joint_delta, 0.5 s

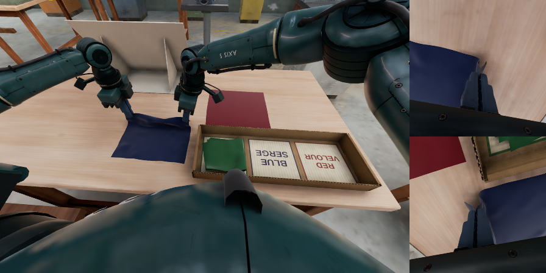R joints 107 -13 -125 63 -47 55 146, 474 146 54, -2 22 -98, -100 -6 0, 2. L joints 70 65 -70 98 83 -91 -52, 458 352 54, 0 -4 -100, 99 10 0, 2. Torso joints 361. Base. Head 10 52. Camera 103 13 442, 61 11 -79, 17 -98 0

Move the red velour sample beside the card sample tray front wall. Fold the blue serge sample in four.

R414493536409427534476501 L481462485434476535472501 B500500500 E499500
